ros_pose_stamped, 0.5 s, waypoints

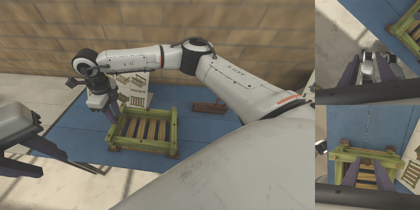R 476 -3 934, 0 0 -100, 82 -58 0, 36. L 327 168 1038, 0 -1 -100, 26 -97 1, 42. Base. Camera 139 -38 1332, 58 -32 -75, -48 -88 0
right_pose: {position: {x: 0.4765, y: -0.0033, z: 0.9341}, orientation: {x: 0.888, y: 0.460, z: 0.000, w: 0.000}}
right_gripper: {position: 0.0363}
left_pose: {position: {x: 0.3270, y: 0.1684, z: 1.0380}, orientation: {x: 0.991, y: 0.131, z: 0.000, w: 0.003}}
left_gripper: {position: 0.0423}
base: {forward: 0.0000, left: 0.0000, turn_left: 0.000}

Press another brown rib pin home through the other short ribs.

right_pose: {position: {x: 0.4762, y: -0.0049, z: 0.9472}, orientation: {x: 0.888, y: 0.460, z: -0.001, w: 0.001}}
